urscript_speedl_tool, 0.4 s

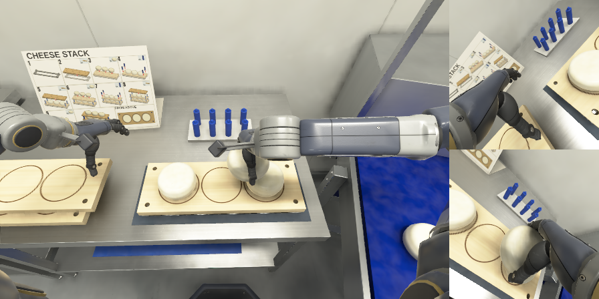R 61 478 335, 1 100 -4, -15 4 99, 96, tips 16 -15 121, 21 109 122, 4 105 126, -13 102 121, -28 101 104. L -312 473 364, 0 100 0, -27 0 -96, 96, tips 15 25 115, 21 -119 116, 5 -120 117, -12 -120 114, -28 -116 93. Base. Head 0 52. Camera 637, 0 78 62, 100 0 0

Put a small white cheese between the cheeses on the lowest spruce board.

speedl(in_tool([0.160, 0.017, 0.103, 0.01, -0.01, -0.17]), a=5) # right
rq_move(10) # right
set_thumb([0.000, 0.000, 0.000]) # right
set_index([0.001, 0.005, 0.001]) # right
set_middle([0.000, 0.000, 0.000]) # right
set_ring([0.000, 0.000, 0.000]) # right
set_little([0.000, 0.000, 0.000]) # right
speedl(in_tool([-0.001, 0.000, 0.000, 0.00, 0.00, 0.00]), a=5) # left
rq_move(0) # left
set_thumb([0.000, 0.000, 0.000]) # left
set_index([0.000, 0.000, 0.000]) # left
set_middle([0.000, 0.000, 0.000]) # left
set_ring([0.000, 0.000, 0.000]) # left
set_little([0.000, 0.000, 0.000]) # left
set_base([0.000, 0.000, 0.000])
set_head([0.00, 0.00])
